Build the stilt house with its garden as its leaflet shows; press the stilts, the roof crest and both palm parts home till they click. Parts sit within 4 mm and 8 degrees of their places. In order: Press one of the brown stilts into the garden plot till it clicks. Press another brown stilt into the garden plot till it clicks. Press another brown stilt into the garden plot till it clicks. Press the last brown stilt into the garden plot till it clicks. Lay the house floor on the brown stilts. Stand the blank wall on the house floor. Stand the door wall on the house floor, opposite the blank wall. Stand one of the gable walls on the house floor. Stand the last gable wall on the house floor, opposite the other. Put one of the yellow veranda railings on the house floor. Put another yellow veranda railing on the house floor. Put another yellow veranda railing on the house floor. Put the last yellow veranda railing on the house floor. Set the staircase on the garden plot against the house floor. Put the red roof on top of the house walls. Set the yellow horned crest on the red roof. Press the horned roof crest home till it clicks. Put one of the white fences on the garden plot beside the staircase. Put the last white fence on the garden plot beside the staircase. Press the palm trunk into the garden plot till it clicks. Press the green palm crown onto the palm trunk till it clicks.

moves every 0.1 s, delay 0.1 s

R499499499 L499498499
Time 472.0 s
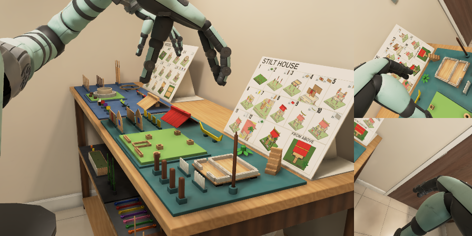C516 R502523358502600502600498504080t513490603i518589604m503589605e482471282 L493525462500600500400500493081t513510603i518411604m503410605e411519487

R498496499 L498495499
R498488499e493487500 L497488499e497488499
R497480498500500499500e489476500 L497480498500500499500e494478499
R496474498e488471501 L496474498e494471499
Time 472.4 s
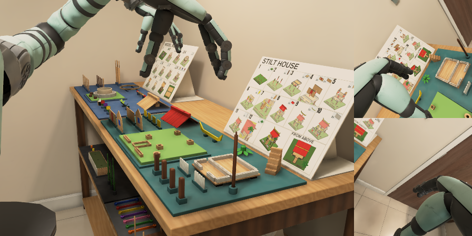C516 R502518358502600501600498504080t513490603i518589604m503589605e479465282 L492520462500600500400500493081t513510603i518411604m503410605e410514487

R497472498e489472501 L497471498e495468498
R499475499e491476501 L499475499e496470498
R501480499e494479501 L500480499e496475499
R501481499e494479501 L501481499e496475499
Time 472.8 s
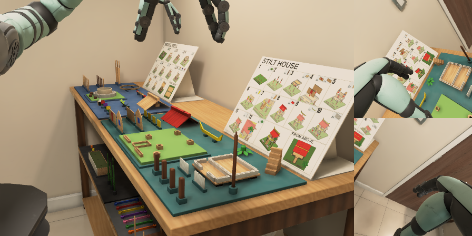C516 R501507358503600501600497504080t513490603i518589604m503589605e475454282 L491509462500600500400500493081t513510603i518411604m503410605e408501487

R500480499e494478501 L501480499e496474499
R499480498e494478501 L499479499e496474499
R499481499e495478501 L499479498e497475499
R500486499e497481502 L499485498e497478500
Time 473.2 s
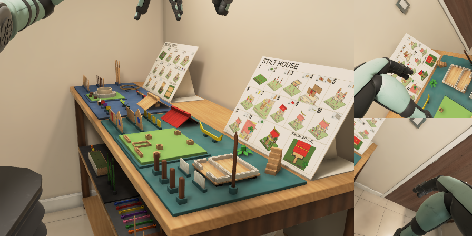C516 R502499358503600501600497504080t513490603i518589604m503589605e472444282 L492501462500600500400500493081t513510603i518411604m503410605e407489486

L500494499
L500499499500500501500
hold
L500497499
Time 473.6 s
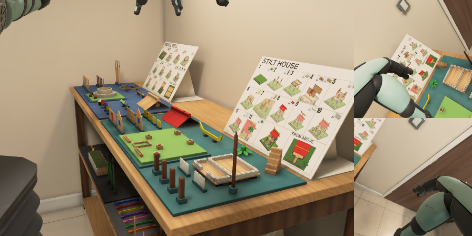C516 R502498358502600501600497504080t513490603i518589604m503589605e472442283 L492500462499600500400499493081t513510603i518411604m503410605e406486486

hold
R498498498
B500500507
B500500521
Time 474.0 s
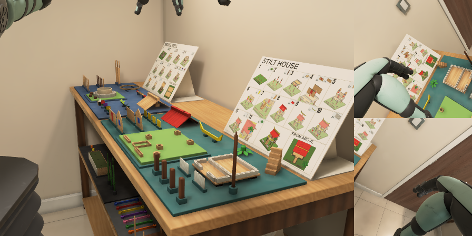C516 R502498358503600501600497505080t513490603i518589604m503589605e471442282 L492500462499600500400499493081t513510603i518411604m503410605e406486486

B500500537
R498498500500500501500 B500500551
B500500560
B500500565
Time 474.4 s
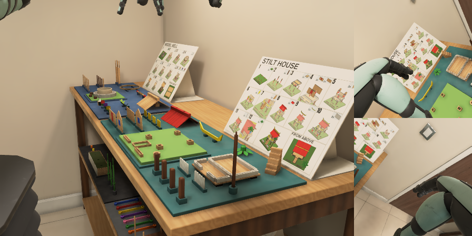C516 R500498373501600502598498520080t513490603i518589604m503589605e481442294 L475500475499600500403499478081t513510603i518411604m503410605e385486485

R499498498 B500500565
B500500559
B500500549
B500500536
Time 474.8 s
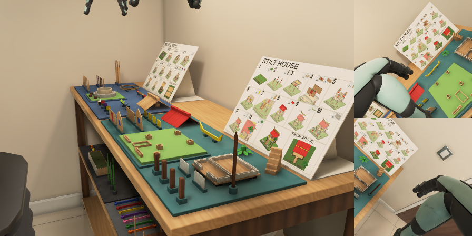C516 R495498389501600502594498535080t513490603i518589604m503589605e489442306 L454500485500600500407500462081t513510603i518411604m503410605e366486481

B500500519
B501503505
B503510500
B506519499
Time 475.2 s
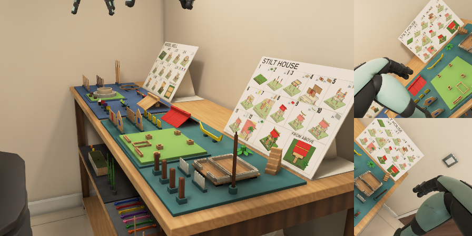C516 R493498394501600502592498540080t513490603i518589604m503589605e492442312 L447499487500600500409500458081t513510603i518411604m503410605e358486479

B509528499
B512537500
B514545500
B516552500
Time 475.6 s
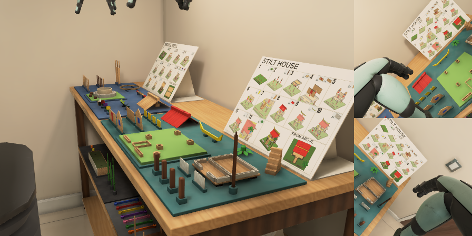C516 R491498411501600502592498540080t513490603i518589604m503589605e490442330 L445499505499600500409500458081t513510603i518411604m503410605e356486497

B518557500
B519560500
B520563500
B520564500
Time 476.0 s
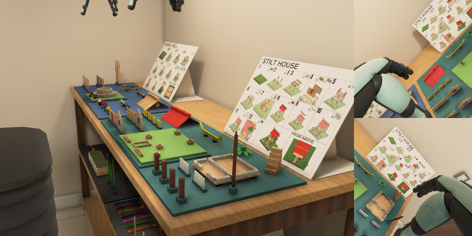C516 R488498435501600502592498540080t513490603i518589604m503589605e487442350 L442500529499600500409499458081t513510603i518411604m503410605e353486517

B520563500
B520561500
B518557500
B516552500
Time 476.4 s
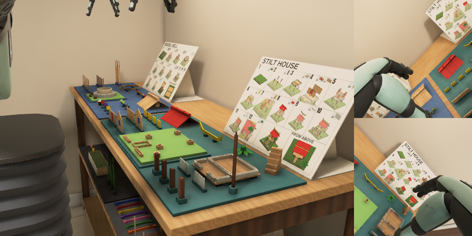C516 R485498465501600502592498540080t513490603i518589604m503589605e484442379 L439500558500600500409499458081t513510603i518411604m503410605e350486546

B514546500
B512538500
B510530500
B507521500
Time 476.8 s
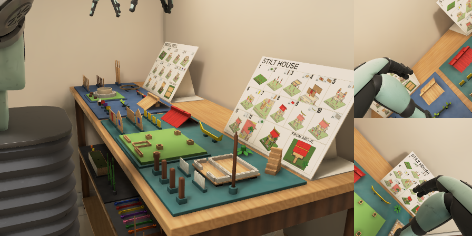C516 R483498484501600502592498540080t513490603i518589604m503589605e482442400 L436500578500600500409499458081t513510603i518411604m503410605e348486567

B503511500
hold
hold
hold
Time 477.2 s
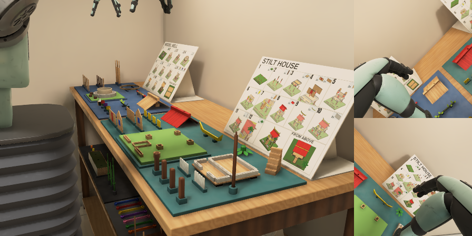C516 R482498488501600502592498540080t513490603i518589604m503589605e481442406 L436500582499600500409499458081t513510603i518411604m503410605e347485573

hold
hold
hold
R498500500501500501500
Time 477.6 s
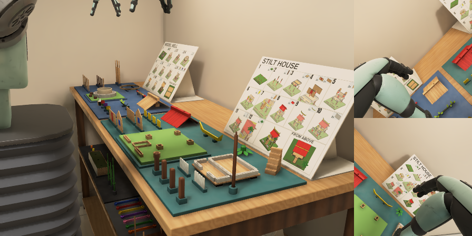C516 R482498488501600502592498540080t513490603i518589604m503589605e481442407 L436500582500600500409499458081t513510603i518411604m503410605e347486573

R494503499503501505500
R489507501506502511500e505505499
R482511505509503517500e506507499
R475513510511505523500e510512499
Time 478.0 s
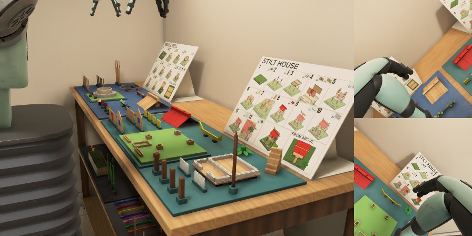C516 R478500490490599508592507538080t513490603i518589604m503589605e482443406 L436499582500600500409500458081t513510603i518411604m503410605e347486573

R468513513513507529500e513516499
R463510514515511536500e515519497
R459503514515515544500e516522495
R457494514515519551500e518526494
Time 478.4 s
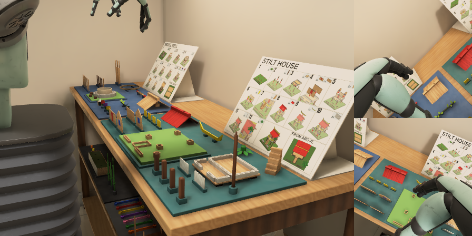C516 R459504499443574535582549529080t513490603i518589604m503590605e489452405 L436500582500600500409499458081t513510603i518411604m503410605e347486573

R461484515514524558500e518530492
R469473516511528565500e518532491
R483464515506531572500e518536490
R501459514503533578500
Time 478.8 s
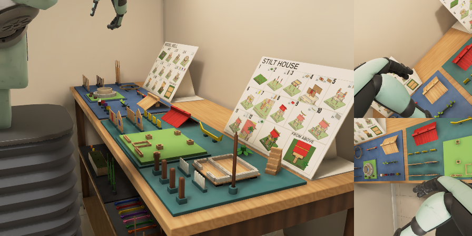C516 R446490508431498572517597518080t513490603i518589604m503590605e496464401 L436499582500600500409500458081t513510603i518411604m503410605e347485573

R522463511499535581500 L499499498
R542471506496535586500
R558485500496534588500
R569503493496534588500
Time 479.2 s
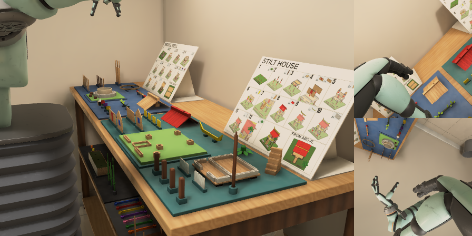C516 R463477513501459591429564529080t513490603i518589604m503590605e500475397 L436500582500600500409500458081t513510603i518411604m503410605e347485573

R573523485496534587500e505543482
R569541476497535584500e502540481
R560555467498536579500e499537481
R548564459499537573500e497534480
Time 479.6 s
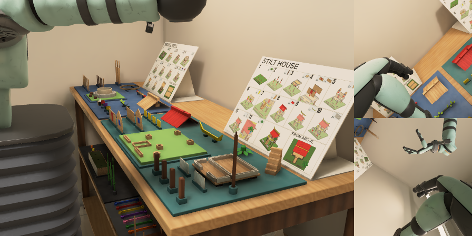C516 R500498502570528566449456573080t513490603i518589604m503590605e502497386 L436499582500600500409500458081t513510603i518411604m503410605e347486573

R535569453499538565500
R522568449497538557500
R511563448496537549500
R501556449495535541500
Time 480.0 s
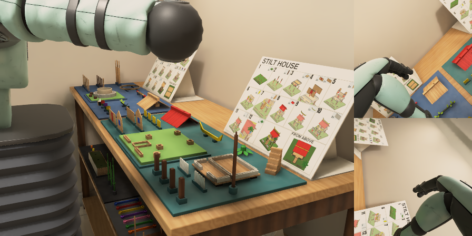C516 R509530479545584530540451577080t513490603i518589604m503590605e499510377 L436500582500600500409500458081t513510603i518411604m503410605e347486573

R495547452493532533500e493516487
R492539456493528527500e493515489
R491531461493523521500e494514490
R491524467493519516500e495511492
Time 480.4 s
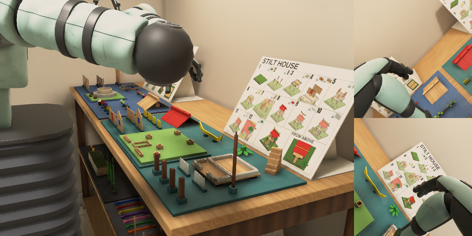C516 R504549459513599510583483554080t513490603i518589604m503590605e495517371 L436500582499600500409499458081t513510603i518411604m503410605e347486573

R492516474494515511500e495507495
R494510482496510507500
R496506489497506504500e498503498
R498502494498503502500
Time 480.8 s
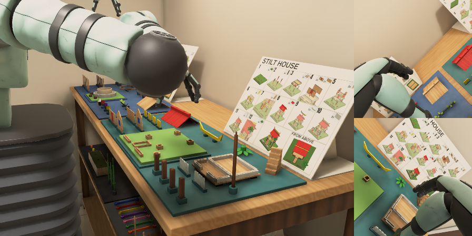C516 R501554452503600503591496540080t513490603i518589604m503590605e494519369 L436500582500600500409500458081t513510603i518411604m503410605e347486573

R499499498
hold
hold
hold
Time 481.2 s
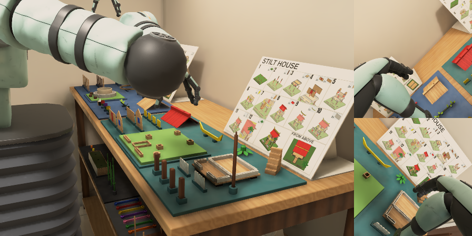C516 R500554451502600502592498539080t513490603i518589604m503590605e493520369 L436500582499600500409499458081t513510603i518411604m503410605e347486573

hold
R499498499
R498497498
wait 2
R498503497t500501500i500499500m500498500
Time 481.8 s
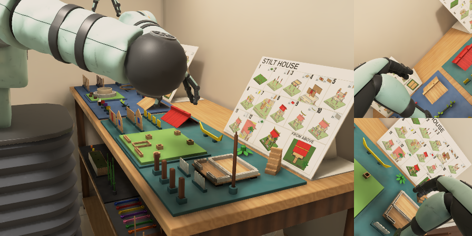C516 R500554451502600502592498539080t513490603i518589604m503590605e493519369 L436500582499600500409499458081t513510603i518411604m503410605e347486573

R495507496t500505501i500495501m500495500
R492511494i500494501m500495500
R489516492t500508501i500491501m500493500
R486521490i500494500m500489500
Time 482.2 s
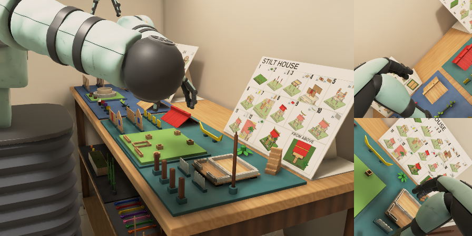C516 R498558449502600502592498539077t513494604i518583605m503585605e491523367 L436500582499600500409499458081t513510603i518411604m503410605e347486573

R484524489t500507500i500494500m500488500
R483526490t500510500i500491500m500490500
R484527490t500511500i500493500
R487526492t500511500i500491500m500495500
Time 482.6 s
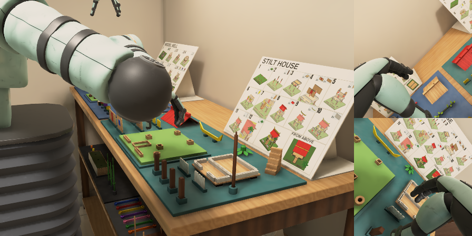C516 R492568446502600502592498539058t513503605i518575606m504573605e487528364 L436500582499600500409499458081t513510603i518411604m503410605e347486573

R491524495t500510500m500495500
R495522497t500503500i500495500m500495500
R498520498t500503500i500495500m500495500
R499516499t500499500i500498500m500498500
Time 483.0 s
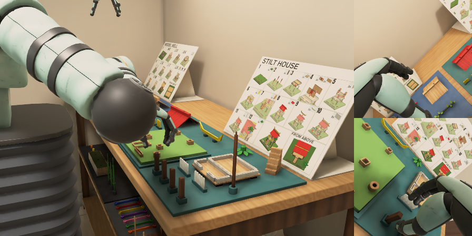C516 R488581443502600502592498539039t513514605i518566606m504566605e482536361 L436500582499600500409499458081t513510603i518411604m503410605e347485573

R499512499t500510498i500493499m500497499
R499508499t500502500i500498500m500498500
R500505499t500510498i500493499m500496499
R500502499t500498500i500501500m500499500
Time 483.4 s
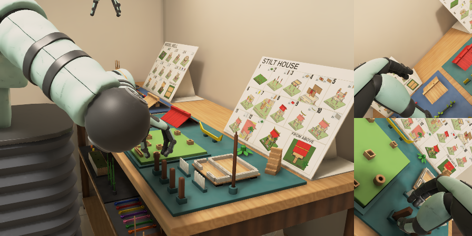C516 R488586443502600502592498539029t513519604i518560605m504563605e480538361 L436500582499600500409499458081t513510603i518411604m503410605e347485573

hold
hold
Rt500498501
Rt500502500i500498500m500498500
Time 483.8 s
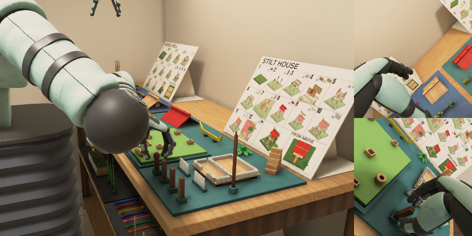C516 R488586443502600502592498539031t513517604i518561605m504562605e480538361 L436500582499600500409499458081t513510603i518411604m503410605e347485573

Rt500504500i500496500m500496500
Rt500505500i500496500
Ri500496500m500496500
Rt500503500i500496500m500496500
Rt500504500i500496500m500496500
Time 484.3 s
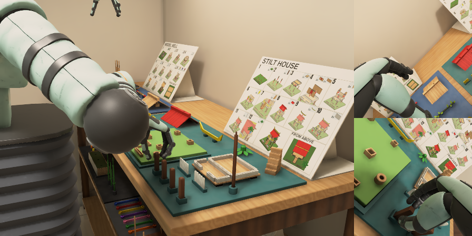C516 R488586443502600502592498539021t513522604i518556605m504557605e480538361 L436500582499600500409499458081t513510603i518411604m503410605e347485573

Ri500496500m500496500
Rt500504500i500496500m500496500
Rt500504500i500496500m500496500
Rt500504500i500496500m500496500
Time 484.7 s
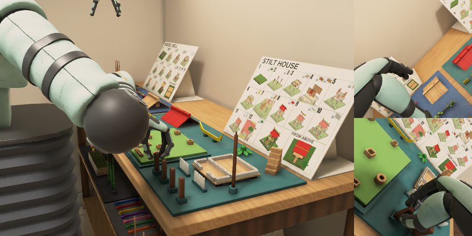C516 R488586443502600502592498539012t513526604i518551605m504552605e480538361 L436500582499600500409499458081t513510603i518411604m503410605e347485573

Rt500504500i500495500m500496500
Rt500504500i500495500m500496500
Rt500506498i500496498m500499499
Rt502522490i499487493m500494496
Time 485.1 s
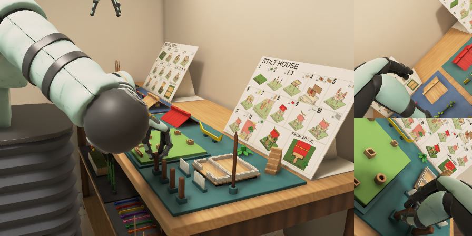C516 R488586443502600502592498539006t513529605i518547606m504548605e480538361 L436500582499600500409499458081t513510603i518411604m503410605e347485573

Rt505535480i498478488m500489494
Rt506534479m501486493
Ri499490494m501481490
Rt505524487i499491494m501485493
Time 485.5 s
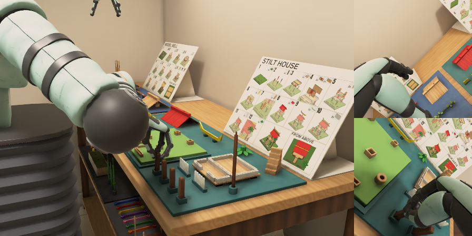C516 R488586443502600502592498539000t512536602i517536601m505552606e480538360 L436500582499600500409499458081t513510603i518411604m503410605e347485573

Rt501508497i499497498m497494498
Rt500499500i500501500m497500500
Rt500498500i500502500m498501500
Rt501498500i501502500m499501499
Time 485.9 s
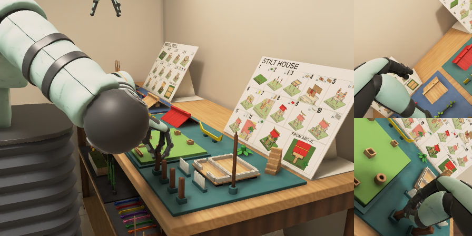C516 R488586443502600502592498539000t511534603i517537601m503553606e480538361 L436500582499600500409499458081t513510603i518411604m503410605e347485573

Rt501498500i500503500m499502499
Rt501494500i501509502m500505499
Rt501487502i501518504m501510500
Rt501481502i501523504m501513500
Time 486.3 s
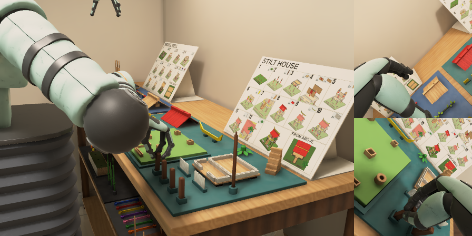C516 R488586443502600502592498539005t512531603i517541601m502556605e480538361 L436500582499600500409499458081t513510603i518411604m503410605e347485573

Rt501484501i500519502m501509500
Ri500512501
Rt500495500
hold
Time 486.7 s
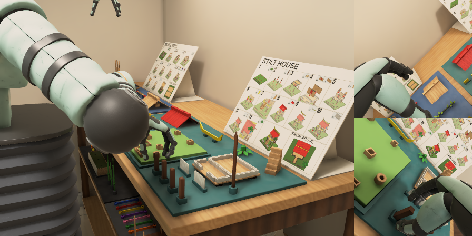C516 R488586443502600502592498539041t513513604i518565605m504568605e480538361 L436500582499600500409499458081t513510603i518411604m503410605e347485573

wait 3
Rt500499500i499502500m500499500
Rt500495501i498507501m500491496
Rt500488501i497514501m500475482
Rt500483499i496517498m501471467
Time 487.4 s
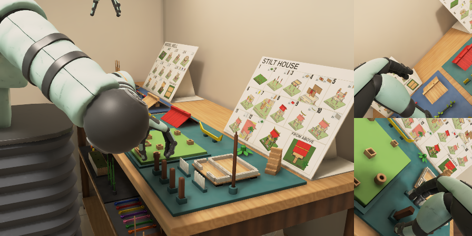C516 R488586443502600502592498539047t512507605i517573606m503562603e480538361 L436500582499600500409499458081t513510603i518411604m503410605e347485573

Rt501485498i497513497m502481464
Rm501493479
Rm500498492
Rm500500496
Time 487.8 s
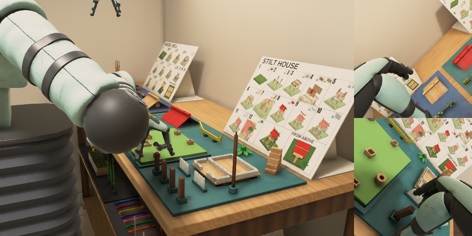C516 R488586443502600502592498539057t513491604i513585605m505537566e480538361 L436500582499600500409499458081t513510603i518411604m503410605e347485573

Rt500499500
hold
Rt499505501i499494500
Rt500511501i500489500
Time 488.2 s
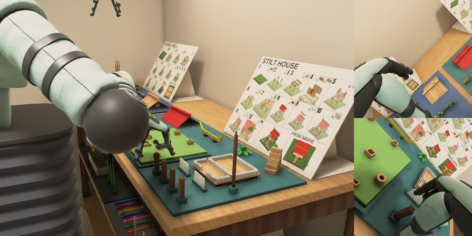C516 R488586443502600502592498539059t513489603i513586605m505537563e480538361 L436500582499600500409499458081t513510603i518411604m503410605e347485573

Rt500513501i500490500
Rt500511500i500494499
Rt500509499i500493499
Rt500510500i500490500
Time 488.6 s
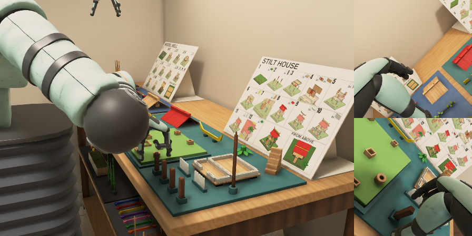C516 R488586443502600502592498539038t513504605i513573606m505537563e480538361 L436500582499600500409499458081t513510603i518411604m503410605e347485573

Rt500511500i500489500
Rt500510500i500490500
Rt500509500i500494500
Rt500501499i500495499
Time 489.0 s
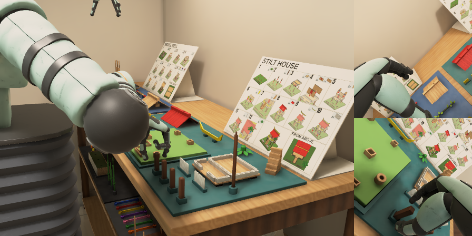C516 R488586443502600502592498539022t513515605i513562606m505537563e480538361 L436500582499600500409499458081t513510603i518411604m503410605e347485573

Rt501515496i502481494m500500498
Rt500503500i500499500m500499500
Rt501512498i501491498m500500499
Rt499496501i499509502m500500501
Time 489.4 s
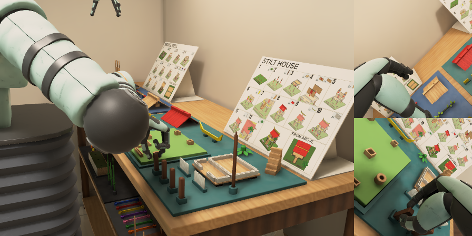C516 R488586443502600502592498539006t513524603i514551604m505536562e480538361 L436500582499600500409499458081t513510603i518411604m503410605e347485573

Rt499496501
hold
hold
hold
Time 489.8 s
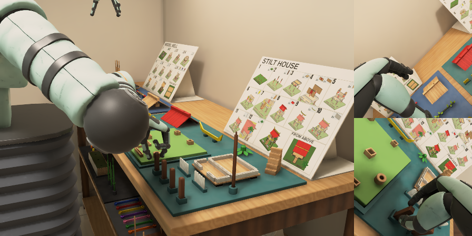C516 R488586443502600502592498539012t513522604i513557605m505537562e480538361 L436500582499600500409499458081t513510603i518411604m503410605e347485573

R500499498
R501499497t500502500i500499500
Rt500504500i500498500
Rt501512497i501490498m500500498
Rt500501500i499500500m501500500
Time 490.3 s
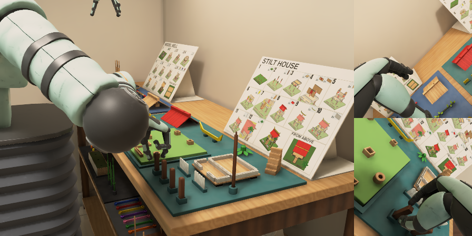C516 R488586443502600502592498539011t513523604i513557605m505537562e480538360 L436500582499600500409499458081t513510603i518411604m503410605e347485573

Rt500507499i500494499m500500499
Rt499497501i499502501m500500501
Rt500501501i500498501
Rt500501501i500498501
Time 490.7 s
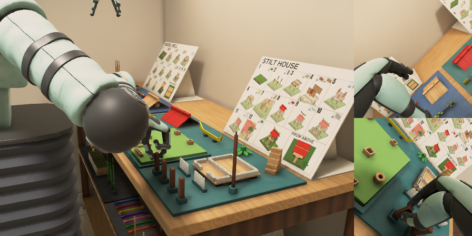C516 R488586443502600502592498539002t513529604i513552604m505537561e480538360 L436500582499600500409499458081t513510603i518411604m503410605e347485573

Rt500503500i500496500
Rt500505500i501495500
Rt500502500i500497500
Rt501510496i502489496m500500499
